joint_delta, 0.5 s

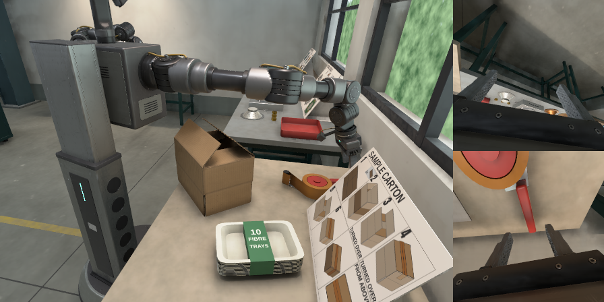R joints 104 89 -114 56 -66 -4 122, 320 -867 117, 13 -28 -95, 90 43 -1, 60. L joints 103 47 -84 123 -72 4 115, 506 192 279, 27 -38 -88, 81 58 0, 110. Torso joints 700. Base. Camera -646 -833 589, 80 40 -45, 45 -89 2

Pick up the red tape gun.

R416481452498606566554500 L499499500500500499500500
